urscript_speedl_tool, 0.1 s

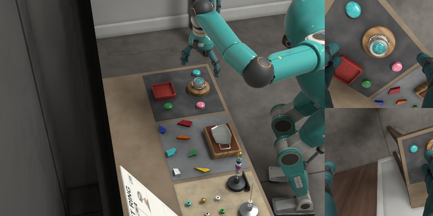R 172 1062 1726, 0 100 0, -5 0 -100, 126, tips 0 -75 146, 12 74 147, -12 74 147. L 114 1202 1503, 1 100 0, 80 -1 -60, 115, tips 0 67 146, 12 -65 147, -12 -65 147. Camera 1305, -1 68 73, 100 2 0

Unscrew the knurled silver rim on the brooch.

speedl(in_tool([0.000, 0.000, 0.000, 0.00, 0.00, 0.00]), a=5) # right
rq_move(0) # right
set_thumb([0.000, 0.000, 0.000]) # right
set_index([0.000, 0.000, 0.000]) # right
set_middle([0.000, 0.000, 0.000]) # right
speedl(in_tool([-0.023, 0.010, 0.109, 0.00, 0.00, 0.17]), a=5) # left
rq_move(55) # left
set_thumb([0.000, -0.022, 0.001]) # left
set_index([0.000, 0.053, 0.001]) # left
set_middle([0.000, 0.053, 0.001]) # left
